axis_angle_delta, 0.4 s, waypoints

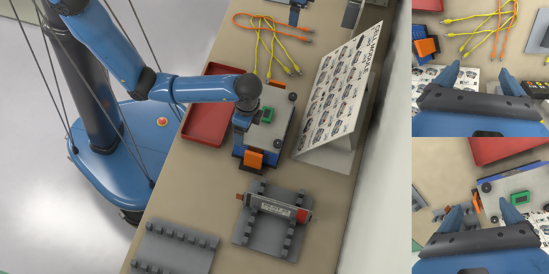R 530 -197 186, 0 0 -100, 12 99 0, 83. L 579 264 215, 0 0 -100, 12 99 0, 90. Base. Camera 705 -1034 1677, -16 46 -87, 95 31 -2

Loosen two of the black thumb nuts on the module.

right position: -0.4 0.6 -1.1; rotation: 0.00 0.00 -1.00 40.5; gripper: 3.7
left position: 1.3 -6.0 -1.7; rotation: 0.00 0.00 -1.00 42.0; gripper: 3.7
base: 0.0 0.0 0.0
